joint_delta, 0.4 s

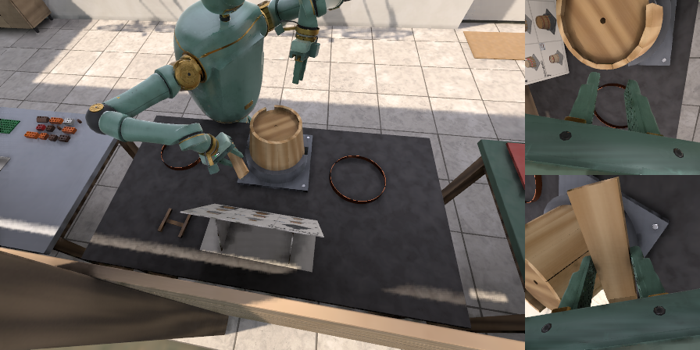R joints 40 98 -28 124 136 -73 70, 403 -337 216, 22 46 -86, -36 -78 -51, 40. L joints 125 14 -80 88 -100 107 -123, 454 -39 391, 5 -30 -95, -20 93 -31, 30. Torso joints 268. Base. Camera 845 -646 943, -38 37 -85, 77 63 -6

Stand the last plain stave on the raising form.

R688233507447482289912489 L499560539479507456388500 B500500500
